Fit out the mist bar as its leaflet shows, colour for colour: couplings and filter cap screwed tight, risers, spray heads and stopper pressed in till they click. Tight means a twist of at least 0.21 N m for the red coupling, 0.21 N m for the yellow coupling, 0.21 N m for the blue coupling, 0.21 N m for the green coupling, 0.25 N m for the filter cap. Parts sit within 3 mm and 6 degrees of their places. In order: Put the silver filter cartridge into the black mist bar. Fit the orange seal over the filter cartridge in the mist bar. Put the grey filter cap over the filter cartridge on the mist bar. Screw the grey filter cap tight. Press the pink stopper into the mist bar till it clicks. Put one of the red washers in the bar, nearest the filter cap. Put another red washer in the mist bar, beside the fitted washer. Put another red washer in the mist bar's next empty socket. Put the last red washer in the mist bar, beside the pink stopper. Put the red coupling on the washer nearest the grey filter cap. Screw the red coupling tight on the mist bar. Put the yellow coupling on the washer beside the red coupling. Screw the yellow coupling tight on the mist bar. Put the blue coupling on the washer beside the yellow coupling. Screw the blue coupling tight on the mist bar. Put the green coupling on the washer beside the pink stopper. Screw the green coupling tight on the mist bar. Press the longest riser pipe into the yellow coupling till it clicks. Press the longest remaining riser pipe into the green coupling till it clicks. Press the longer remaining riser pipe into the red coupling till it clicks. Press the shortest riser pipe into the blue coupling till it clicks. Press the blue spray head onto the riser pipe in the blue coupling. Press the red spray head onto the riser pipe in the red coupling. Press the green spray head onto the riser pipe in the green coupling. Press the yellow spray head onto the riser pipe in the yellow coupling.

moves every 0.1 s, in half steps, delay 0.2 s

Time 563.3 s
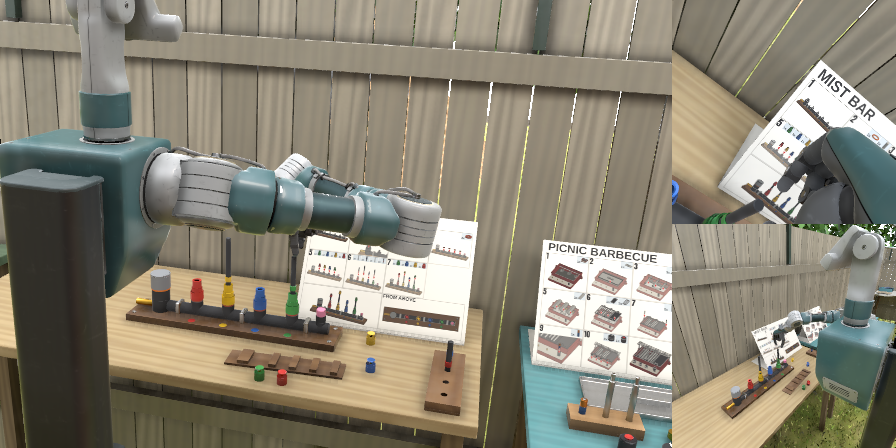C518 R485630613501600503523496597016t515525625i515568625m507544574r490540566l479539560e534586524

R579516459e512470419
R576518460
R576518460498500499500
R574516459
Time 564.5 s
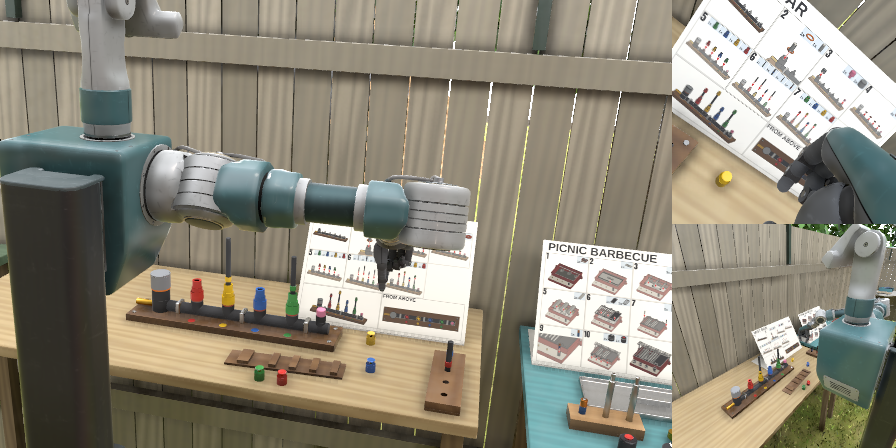C518 R534639589500600501522499597016t515525625i515568625m507544574r490540566l479539560e537569485

R576516460500500500500e496496482
R574518459
R572518460
R562524466498500499500
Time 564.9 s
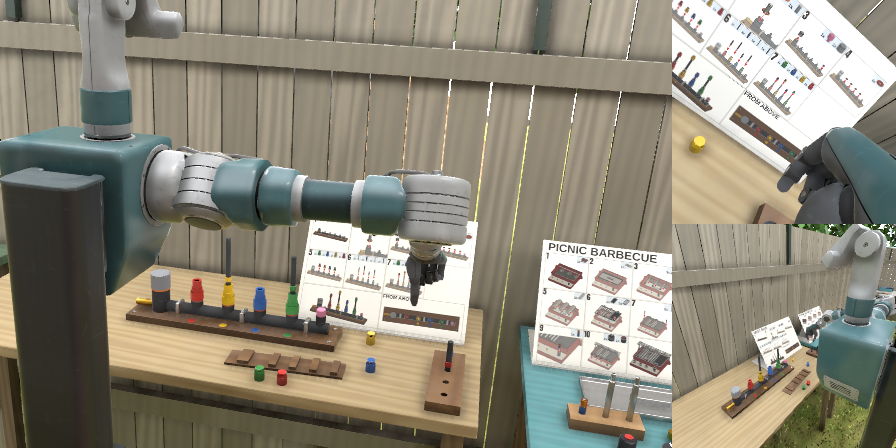C518 R551644581500600501522499597016t515525625i515568625m507544574r490540566l479539560e535566480

R547534474
R531542482
R520546488
R510548494
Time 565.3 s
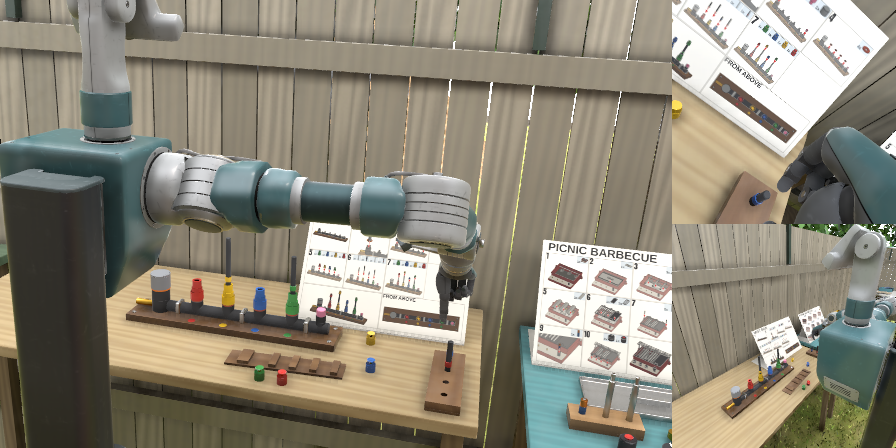C518 R564649574500600500522500598016t515525625i515568625m507544574r490540566l479539560e535567479

R502548496
R498542499
R498536499
R496528498
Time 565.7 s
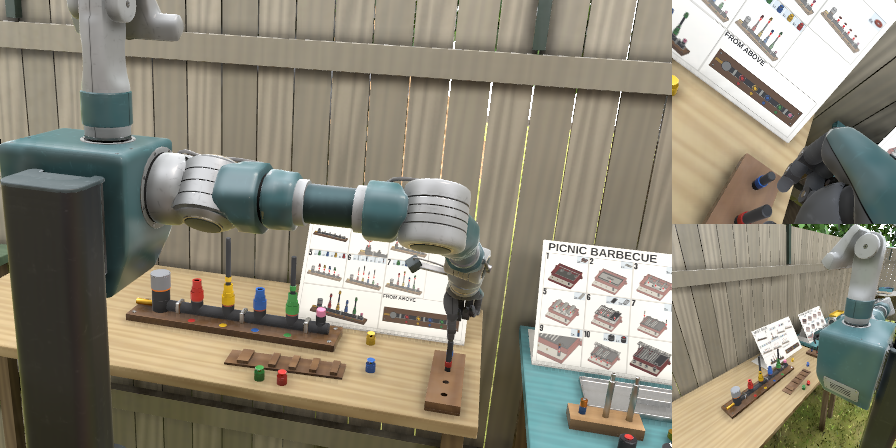C518 R568659572500600500522500598016t515525625i515568625m507544574r490540566l479539560e536570483

R496522498
R496516500
R496510500
hold
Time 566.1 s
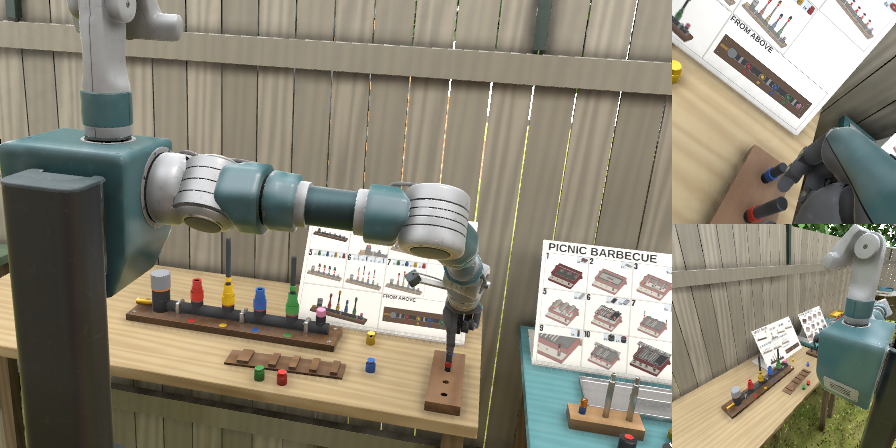C518 R568666572500600500522500598016t515525625i515568625m507544574r490540566l479539560e537572485

hold
hold
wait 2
R496496500
hold
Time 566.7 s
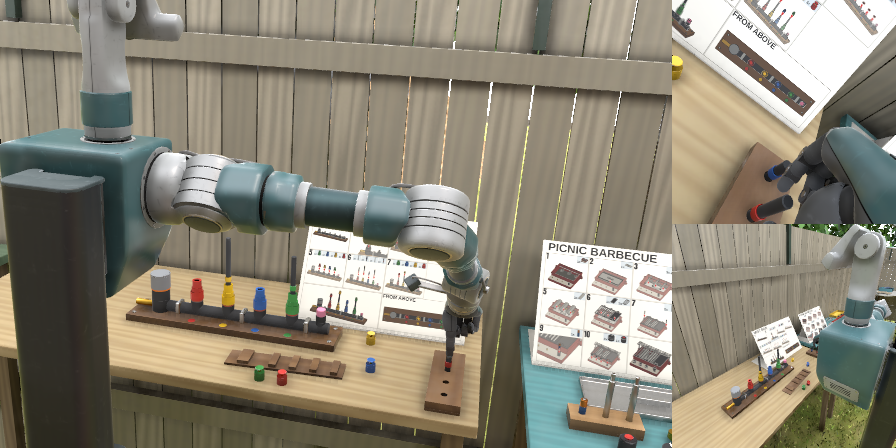C518 R568667573500600500522500598016t515525625i515568625m507544574r490540566l479539560e537573486

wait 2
Rt500506500i500495500
hold
Ri500495500
Rt500505500i500495500
Rt500505500i500495500
Ri500494500
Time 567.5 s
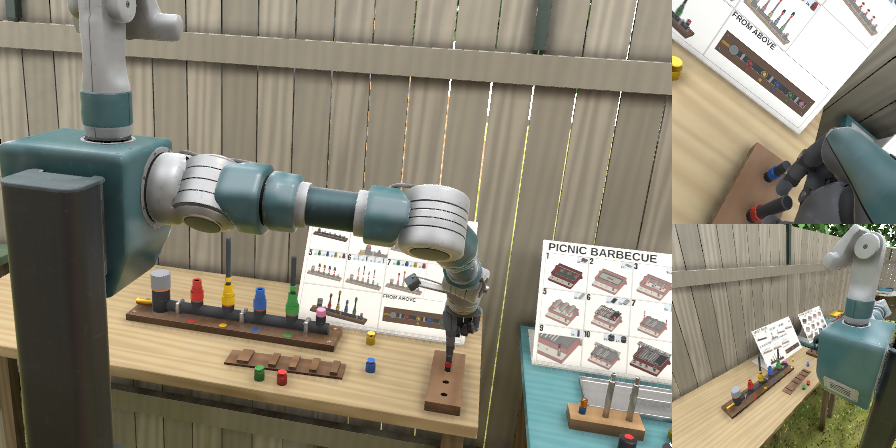C518 R568667573500600500522500598009t515530625i515564626m507544574r490540566l479539560e537573486

Rt500505500i501494500
Rt500503500i501494500
Rt501511496i502489496m500500499r500500499l500500499
Rt503522491i504479490m500500497r500500497l500500497
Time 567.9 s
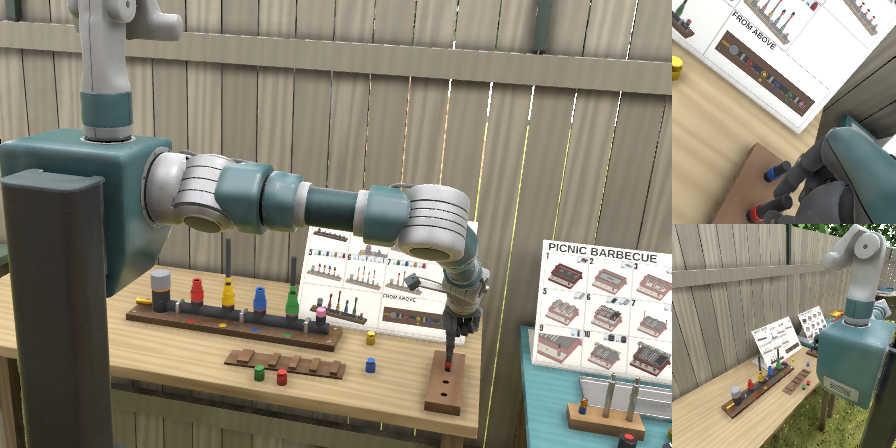C518 R568667573500600500522500598002t515534625i516559626m507544574r490540566l479539560e537573486

Rt504532485i506471484l501500497
Rt504530486i505472485m500500497r500500497
Rt504530486i505471485m500500497r500500497l501501497
R494494499m500500497
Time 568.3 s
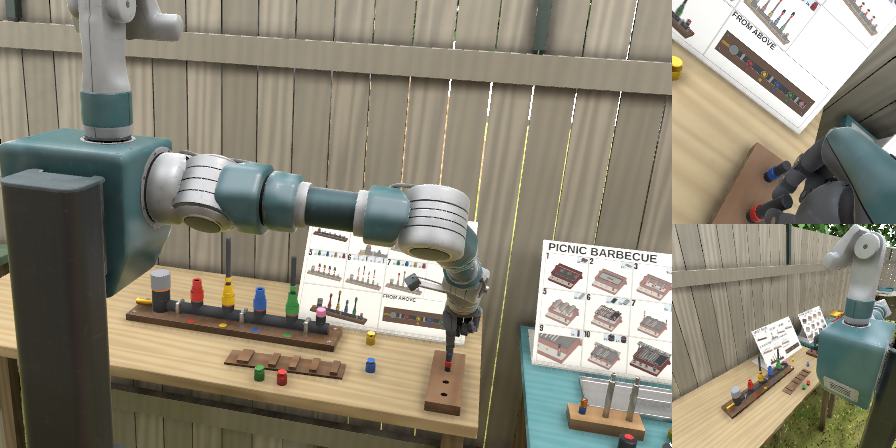C518 R568667573500600500522500598000t515536624i517557625m507544571r490540563l479539558e537573486

R494490499m500500497r500500497
R496480500m500500497r500501497l500500498
R496472500
R496462500m500500497r500501497l500500498
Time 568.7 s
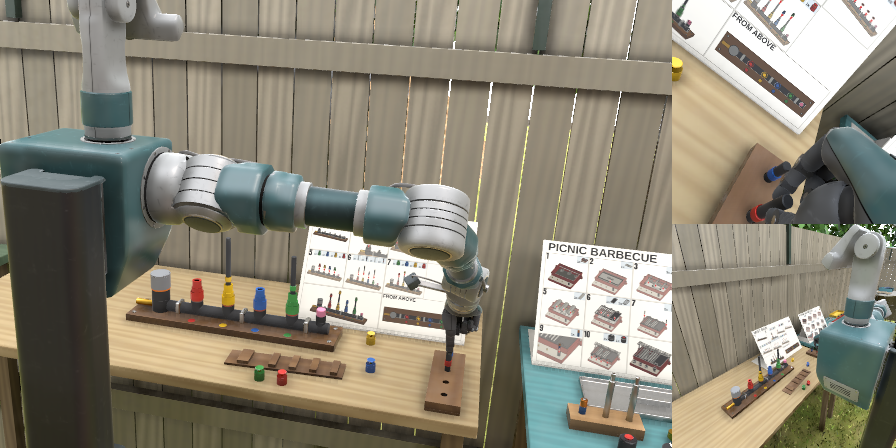C518 R568667573500600500522500598000t515536624i516557625m507544568r490540560l479540555e537573486

R496454498
R491448500
R486446502m500501498r500501499l500501499
R470450507
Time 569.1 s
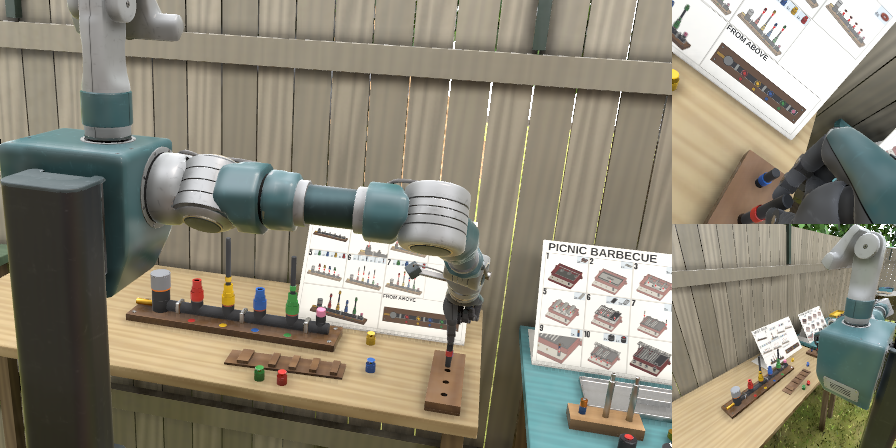C518 R568660573500600500522500597000t515536624i516557625m507544565r490541557l479540553e536570483

R451460509
R430472514r499501499l500501499
R415482518
R407488520
